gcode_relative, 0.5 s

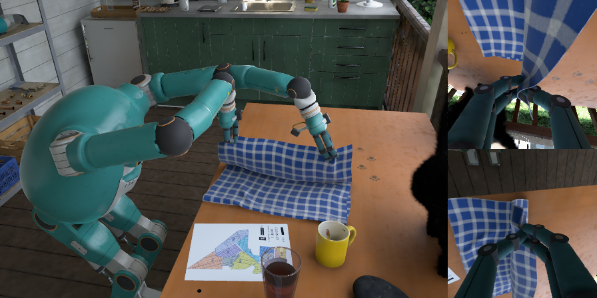R 464 103 148, 2 28 -96, 3 96 28, 0, tips 0 -1 144, 12 7 147, -12 1 145. L 795 64 147, 50 -14 -85, 7 99 -12, 0, tips 0 4 142, 12 -5 144, -12 -5 144. Camera 736 -1013 783, -22 83 -50, 97 24 -4

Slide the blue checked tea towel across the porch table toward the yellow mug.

T1 G91 G1 X-4.8 Y-60.8 Z-52.4 A6.9 B2.1 C-1.5 S0.1
T2 G91 G1 X-5.9 Y-61.2 Z-53.0 A-0.3 B-1.3 C0.1 S0.0
